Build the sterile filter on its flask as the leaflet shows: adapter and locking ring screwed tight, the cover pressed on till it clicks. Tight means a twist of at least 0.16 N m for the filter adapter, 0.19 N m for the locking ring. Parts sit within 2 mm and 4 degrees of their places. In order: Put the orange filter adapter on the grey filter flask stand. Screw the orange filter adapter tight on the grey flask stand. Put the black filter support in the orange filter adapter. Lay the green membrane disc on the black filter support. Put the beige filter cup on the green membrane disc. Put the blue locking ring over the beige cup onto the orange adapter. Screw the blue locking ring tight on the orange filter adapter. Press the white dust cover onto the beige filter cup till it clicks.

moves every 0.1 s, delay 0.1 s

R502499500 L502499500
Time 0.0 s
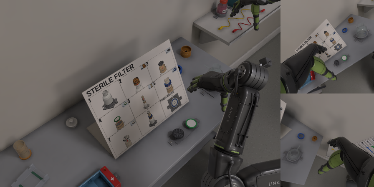C550 R610671486500600500438500579096t515488623i521606624m504606625r487607622l472604602e696652473 L562680394501600499562499421096t515512623i521394624m504394625r487393622l472396602e559679319

B503503494
B510509480
B519516463
B526522449
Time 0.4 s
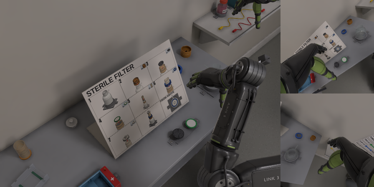C550 R612670490500600500442500581096t515488623i521606624m504606625r487607622l472604602e696652473 L561679400500600500558500419096t515512623i521394624m504394625r487393622l472396602e555679323

L496501502 B530526442
B531526441
B527522449
B519516462
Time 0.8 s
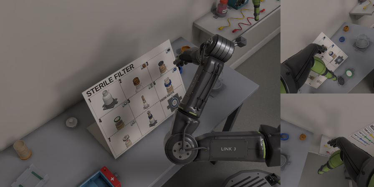C550 R617671505501600500456501590096t515488623i521606624m504606625r487607622l472604602e699652474 L550680426501600499543499410096t515512623i521394624m504394625r487393622l472396602e535679350

B510508480
hold
hold
hold
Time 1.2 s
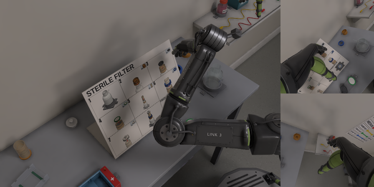C550 R622670510500600500461500592096t515488623i521606624m504606625r487607622l472604602e701652474 L551680434500600499538499408096t515512623i521394624m504394625r487393622l472396602e528679363

hold
hold
R500500501
hold
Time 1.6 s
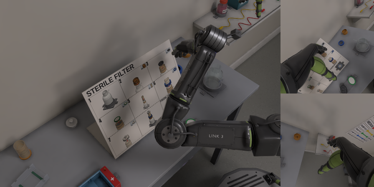C550 R621671510501600500461501592096t515488623i521606624m504606625r487607622l472604602e700652474 L550680434501600499539499408096t515512623i521394624m504394625r487393622l472396602e528679362

hold
hold
R502499499 L501497500
R508499500500499500500 L501491501e500494504
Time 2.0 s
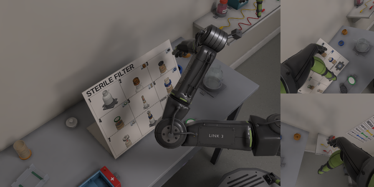C550 R621670509500600500461500592096t515488623i521606624m504606625r487607622l472604602e700652474 L550680434500600499539499408096t515512623i521394624m504394625r487393622l472396602e528679362

R518499501500497500500 L502483504t500499500i500501500r500501500l500501500
R531499501500495500500 L505479515t500494502i500503501m500502500
R541500501500494501500 L507481527t500498501m500503500r500503500l500501501e504477522
R546500502500494501500 L508492539e504474517
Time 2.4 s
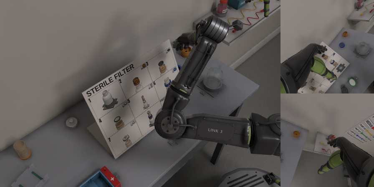C550 R630670510500600500456500590096t515488623i521606624m504606625r487607622l472604602e708653475 L551673439501600499538499408096t515509624i521396625m504395625r487394622l472397602e529676369

R547499501499493500500 L507503545t500499500i500501500m500500501r500503500l500502502e507487527
R546499501499493499500 L507513548t500494502i500503501m500501500e508500532
R546499502500493500500 L507519549t500497501i500503500m500504500r500503500l500502501e509506532
R545499502500493500500 L507523547t500493502i500504501m500502500l500501500
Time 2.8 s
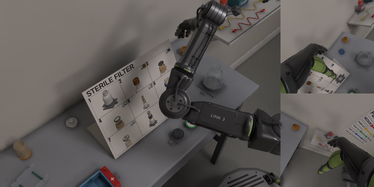C550 R651671511500600500447500585096t515488623i521606624m504606625r487607622l472604602e727658474 L554676459500600498539498408093t515506625i521399626m504397626r488398622l472400605e531669380

R543499501499493500500 L508525545t500499500i500502500m500504500r500503500l500501501
R534498500499495500500 L508527544t500497501i500502501m500501500
R522498500500497500500 L507528544502500500500t500488501i500506501m500504500r500503500l500501500
R510499499 L505530543t500500499i500502499m500503500l500501500
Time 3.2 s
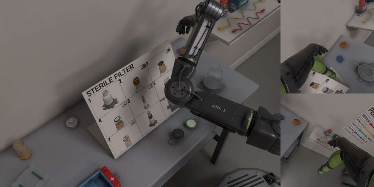C550 R668671512500600500440500580096t515488623i521606624m504606625r487607622l472604602e742662470 L557687479500600498538498408085t515502626i521402627m504400626r488401622l472402606e537673394

R502499499 L505532542t500504498m500504500r500504500
L506532541t500505498i500499499m500503500l500501501
L506533540t500498500i500501500r500504500l500503502
L506534540t500484501i500508501m500505500r500502500
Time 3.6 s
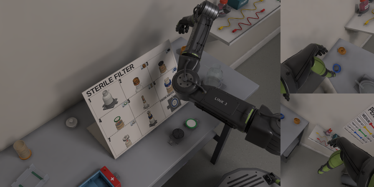C550 R669671512500600500439500579096t515488623i521606624m504606625r487607622l472604602e744663469 L560701498500600499538499408081t515501625i521405626m504405626r488405621l472403606e545678406

L506536539t500497500i500504500r500503500l500503501e525511525
L505537536t500498500i500501500m500501500e526509524
L504537533t500492500i500505500m500503500r500503500l500501501
L504535528t500500499i500500499m500501500
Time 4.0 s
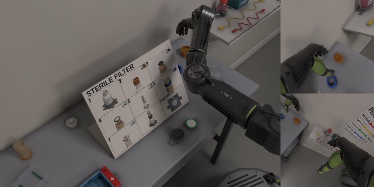C550 R669671512500600500439500579096t515488623i521606624m504606625r487607622l472604602e744662469 L562717515500600499538499408070t515494625i521409626m504409626r488409621l472407608e556682417

L503531521t500493500i500504500m500504500
L502525513t500507499i500498500m500501500
L501519506i500499500l500499500
L500510501m500499500
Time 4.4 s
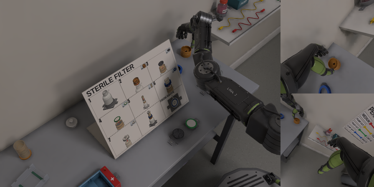C550 R669671512500600500439500579096t515488623i521606624m504606625r487607622l472604602e744662469 L563730524500600499538499408065t515492625i521412626m504412626r488410621l473410609e566686425

L499503499
hold
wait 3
R499498498 L500498498
R499498497 L499498497
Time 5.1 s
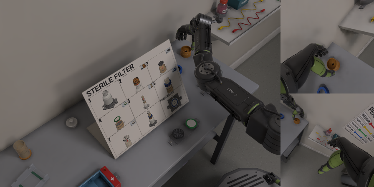C550 R669671512500600500439500579096t515488623i521606624m504606625r487607622l472604602e744662469 L563732524500600500538500408070t515496624i521411626m504411626r488410621l473408608e567687425

hold
hold
hold
L498508498
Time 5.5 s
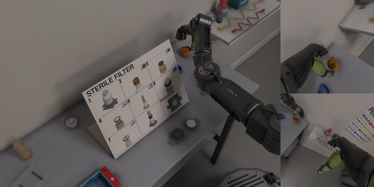C550 R669670512500600500439500579096t515488623i521606624m504606625r487607622l472604602e744662469 L563731524500600500538500408070t515496624i521411626m504411626r488410621l473408608e567687425

L497518497
L496525497
L496526497
L498521498
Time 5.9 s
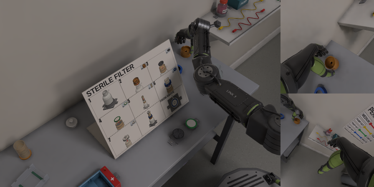C550 R669670512500600500439500579096t515488623i521606624m504606625r487607622l472604602e744662469 L562739523500600499538500408070t515496624i521411626m504411626r488410621l473408608e567691424

L499514498
L500507498
hold
hold
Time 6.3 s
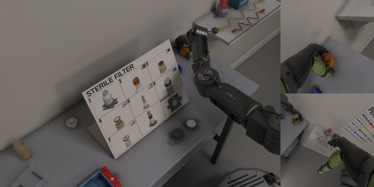C550 R669670512500600500439500579096t515488623i521606624m504606625r487607622l472604602e744662469 L561746523500600499538500408070t515496624i521411626m504411626r488410621l473408608e568694424

hold
L500499499
L500500499
hold
L500500498
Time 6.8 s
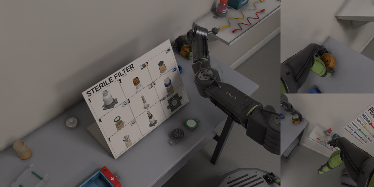C550 R669670512500600500439500579096t515488623i521606624m504606625r487607622l472604602e744662469 L562746523499600500538500408070t515496624i521411626m504411626r488410621l473408608e568694424

hold
hold
L499501498
L499502498
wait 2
L500498498t500495500i500501500m500501500r500502500l500502501
L500495498t500489500i500505500m500503500r500506500l500506501
L499494499t501482499i500509500m500506499l500506501
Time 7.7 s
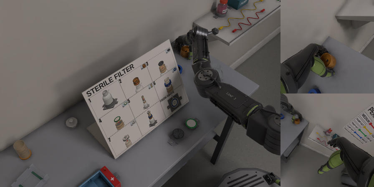C550 R669670512500600500439500579096t515488623i521606624m504606625r487607622l472604602e744662469 L562746523499600500538500408069t515495624i521411626m504411625r488411621l473409609e568695424

Lt501480498i500512499m500508499r500506500l500505500
Lt499499500i500503500m500504500r500504500l499498499
Lt499505501i500499500m500504501r500505500l499496498
Lt500497500i500502500m500500501r500504500l499501498
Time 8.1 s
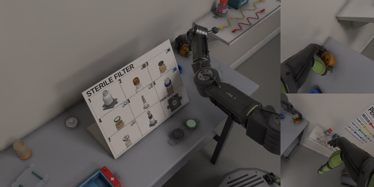C550 R669670512500600500439500579096t515488623i521606624m504606625r487607622l472604602e744662469 L561745523500600500538500408050t515482624i521417625m504418625r488418621l473419611e568694424

Lt501487499i500507500m500502500
Lt501480496i500511499m500503499
Lt501481496i499512499m500505499
L500498498t502481496i499514499m500507499r500502500l500502500
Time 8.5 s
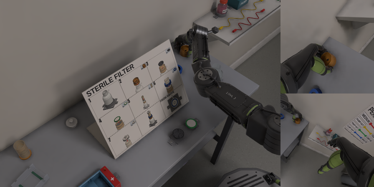C550 R669670512500600500439500579096t515488623i521606624m504606625r487607622l472604602e744662469 L561745523500600500538500408048t515481624i521417626m504418625r488422622l473420609e568694424

L501492497501498500500
L501485496500495500500
L502477491500488500500e494489499
L506471485500481499500e491486497
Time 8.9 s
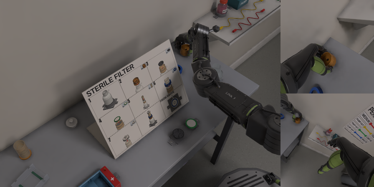C550 R669670512500600500439500579096t515488623i521606624m504606625r487607622l472604602e744662469 L562742523499600500542500409047t515481624i521417626m504419625r488423622l473422609e567693423

L510467477500474499500
L514466469499468500500
L516466464499466500500
L517467462499465500500
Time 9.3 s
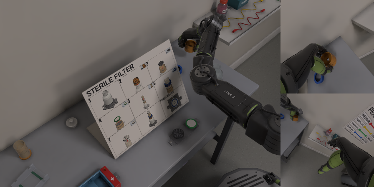C550 R669670512500600500439500579096t515488623i521606624m504606625r487607622l472604602e744662469 L566729514500600500573500431047t515481624i521418626m504420625r488424622l473422609e563688422

L518469459499465500500
L520472459499466499500e506482505
Re500500500 L519477464499471499500e502458504
L515482468498475500500e502443500
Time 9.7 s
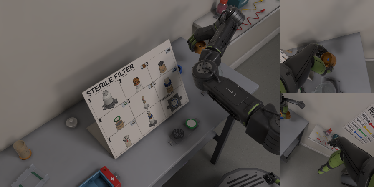C550 R669670512500600500439500579096t515488623i521606624m504606625r487607622l472604602e744662469 L574716497500600501597500477047t515481624i521418626m504420625r488424622l473422609e564682424

L513483467498475500500e506441497
L516484463499472499500e511445496
L518485459499468499500e515450495
L516492461499468499500e514463496
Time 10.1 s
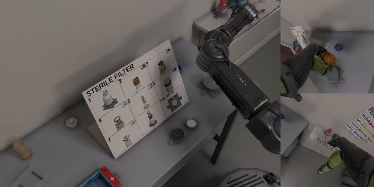C550 R669670512500600500439500579096t515488623i521606624m504606625r487607622l472604602e744662469 L582708482499600501599501517047t515481624i521418626m504420625r488424622l473422609e566658422

L514500468499471499500t500482496e511478498
L509507480499479499500e508490500
L505510490499488499500e507496502
L502507495499495499500e505498502
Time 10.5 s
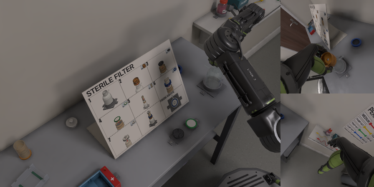C550 R669670512500600500439500579096t515488623i521606624m504606625r487607622l472604602e744662469 L587708469499600501583500555047t514481624i521418626m504420625r488424622l473422609e570647421

L500502498499498499500
L500499498
hold
hold
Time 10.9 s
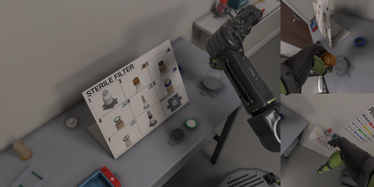C550 R669670512500600500439500579096t515488623i521606624m504606625r487607622l472604602e744662469 L588710469500600500580500560047t514481624i521418626m504420625r488424622l473422609e571646421

L500502498
L500506498e503498501
L500509497e504497501
L500509497e503499501
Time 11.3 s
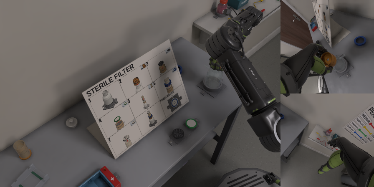C550 R669670512500600500439500579096t515488623i521606624m504606625r487607622l472604602e744662469 L588712468500600500580500559047t514481624i521418626m504420625r488424622l473422609e571646421

L500508498t502482496e502501501
L500506499
R499498498
hold
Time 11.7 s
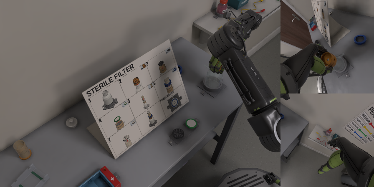C550 R669671512500600500439500579096t515488623i521606624m504606625r487607622l472604602e744662469 L588715468499600500580501559047t514481624i521418626m504420625r488424622l473422609e572645422

hold
hold
L500502497500521499500
L500502497500542499500
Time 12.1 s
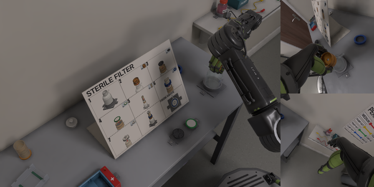C550 R669670512500600500439500579096t515488623i521606624m504606625r487607622l472604602e744662469 L588715468499600499583501556047t515481624i521418626m504420625r488424622l473422609e572646422

L500502496500549499500e482488482
L500502496500550499500e479489479
L500503496500550500500e474493476
L500502496500550499500e470498472
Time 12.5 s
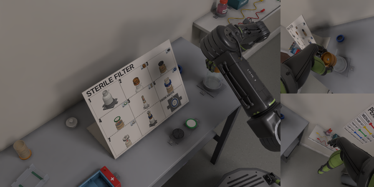C550 R669670512500600500439500579096t515488623i521606624m504606625r487607622l472604602e744662469 L588715467499600500599501485047t516481624i521418626m504420625r488424622l473422609e565640414

L500502496500550499500e467502468
L499502496500550499500e465507465
L500502496499550499500e465512463
L500502496499550499500e468516463
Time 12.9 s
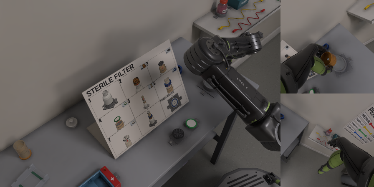C550 R669670512500600500439500579096t515488623i521606624m504606625r487607622l472604602e744662469 L587715467499600500562500422047t515480624i521417626m504419625r488424622l473422609e551640400

L500502496500548499500e472517465
L500502496500545499500e479517472
L501502497500541499500e485515479
L501502497500537499500
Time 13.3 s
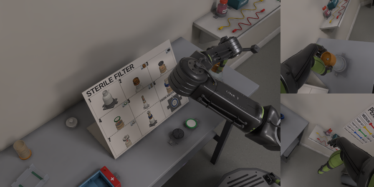C550 R669670512500600500439500579096t515488623i521606624m504606625r487607622l472604602e744662469 L586715467500600500498500400047t514479624i521416626m504418625r488424622l473422609e539646386

L501502497499534500500
L501501497499534500500e491525500
L501501497499535500500e490538504
L501501498499537500500t504485497i500516498m501508499e494542511
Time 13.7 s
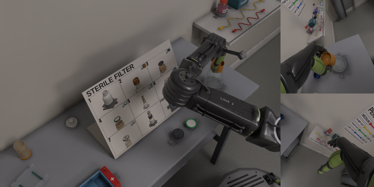C550 R669670512500600500439500579096t515488623i521606624m504606625r487607622l472604602e744662469 L586715467499600501448500414047t513479624i521416626m503418625r488424622l473422609e535654382

L500501498499542500500e500542519
L500501498499547500500
L500501498499550500500
L500501498499550500500
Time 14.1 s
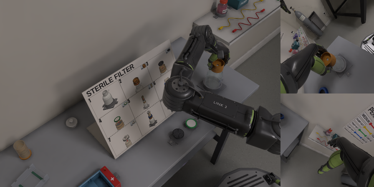C550 R669670512500600500439500580096t515488623i521606624m504606625r487607622l472604602e744662469 L586716468500600501407500463047t513480624i521417625m503418625r488424622l473422609e535670390

L500501498499551500500e526505542
L500501498499549500500t505483497e530497542
L500501498499531501500
L500500497499512501500
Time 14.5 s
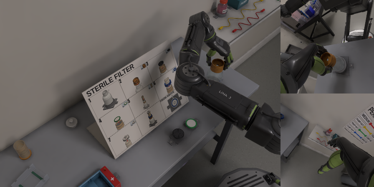C550 R669671512500600500439500579096t515488623i521606624m504606625r487607622l472604602e744662469 L586716469501600500405501533047t513481624i521418625m504420625r488424622l473422609e545672407

hold
Lt504480496i500512499m501504499
L498501496t504484497i500510499m501503499
L498501496500499500500t501494500i500504500m500501500
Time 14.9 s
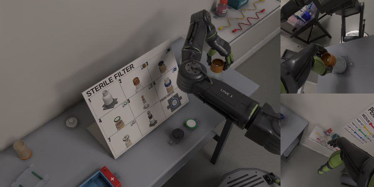C550 R669670512500600500439500579096t515488623i521606624m504606625r487607622l472604602e744662469 L587716469500600500407500537047t513482624i521418625m504420625r488424622l473422609e548672410

Lt500501500i500499500m500499500r500499500l500499500
L498501496500499500500t501503500i500497500m500497500r500497500l500497500
L499501497500496500500t501504500i500495500m500495500r500494500l500495500
L501500499500480500500t502512500i500491500m500491500r500489500l500490500e489498486
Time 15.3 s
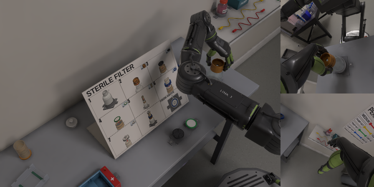C550 R669670512500600500439500579096t515488623i521606624m504606625r487607622l472604602e744662469 L586716468500600500406500535053t513485624i521416625m504417625r488422622l472420609e547672409

L504499500500460500500t501510500i500495500m500495500
L503498499500449500500i501500500l500495499
L500498499500447500500i500502500e478490461
L500498499500451499500t501500500
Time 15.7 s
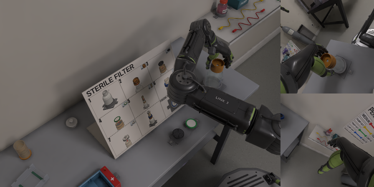C550 R669670512500600500439500579096t515488623i521606624m504606625r487607622l472604602e744662469 L587717468499600500403499475068t514495624i521411625m504411625r488412622l473412609e539671398

L500498500501455499500l500497499e490480473
L500499500501459499500
L500498499501462499500
L500499499500463500500
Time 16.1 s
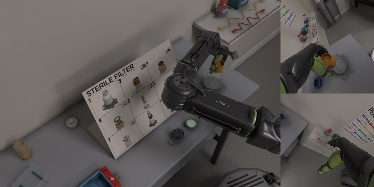C550 R669670512500600500439500579096t515488623i521606624m504606625r487607622l472604602e744662469 L587716469500600500439500420068t515495624i521412625m504411625r488412622l473412609e534663386

L500499499500463500500e505480500
L501499499500463500500e509477506
L500499499500462500500
L499499499500458500500
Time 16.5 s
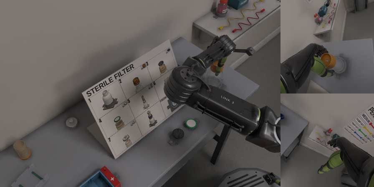C550 R669670512500600500439500579096t515488623i521606624m504606625r487607622l472604602e744662469 L587716468500600499491499400068t515495624i521412625m504411625r488412622l473411609e536654385

L499499499500453500500e519485528
L500499500500449500500
L500499500500447500500e532486540
L500499499500447500500
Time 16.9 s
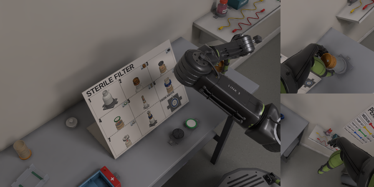C550 R669670512500600500439500579096t515488623i521606624m504606625r487607622l472604602e744662469 L587716469501600500560500420068t515495624i521412625m504411625r488412622l473411609e544648396

L500499498500446501500
L500500497499445500500e534501535
L500500497499446499500e535497529
L501500497499446500500e537492524
